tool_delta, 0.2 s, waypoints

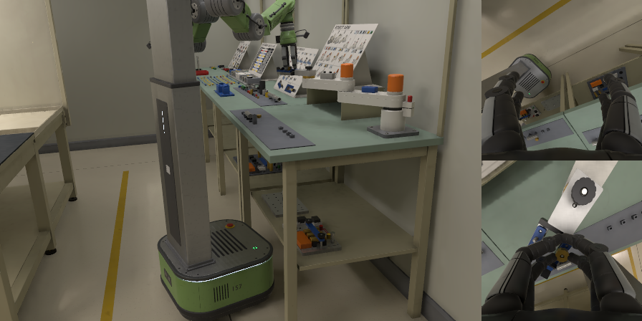R 210 181 1877, 8 100 -2, -23 0 -97, 0, tips 18 -4 145, 18 6 145, -18 16 146, -18 -15 146. L -392 204 2209, 1 100 0, 27 0 96, 126, tips 18 74 147, 18 -74 147, -18 -74 147, -18 74 147. Base. Camera 1196, -1 30 95, 100 4 0

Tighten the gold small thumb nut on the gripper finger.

R501505499497500531500t500525483i500463473m500461476r500539475 L499500500500500500500 B500500500
